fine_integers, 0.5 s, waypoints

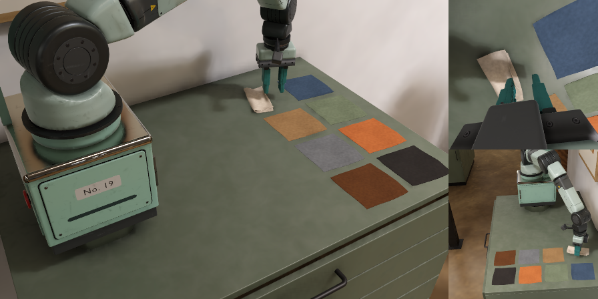R 563 183 37, 0 0 -100, 92 -38 0, 32. Camera -118 -753 711, 39 69 -61, 87 -50 -1
56347,18261,3717,-26100,-17468,7,3185

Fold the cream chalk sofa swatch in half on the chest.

52536,19663,11393,-26103,-17455,29,3185
